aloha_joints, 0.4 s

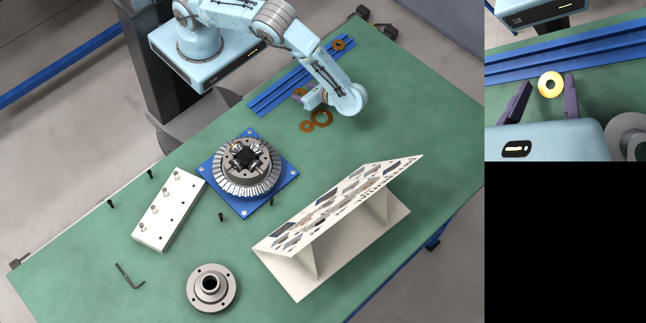R joints -1 56 17 86 -38 118 -22, 471 117 23, -85 0 -52, 0 100 0, 55. Torso joints 486. Base. Camera 1175 -712 1453, -39 30 -87, 66 75 -4
[-0.022, 0.977, 0.295, 1.505, -0.667, 2.066, -0.385, 0.76, 0.486, 0.000, 0.000, 0.000]

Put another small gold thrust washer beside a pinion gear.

[-0.019, 0.983, 0.291, 1.509, -0.663, 2.053, -0.382, 0.76, 0.486, 0.000, 0.000, 0.000]
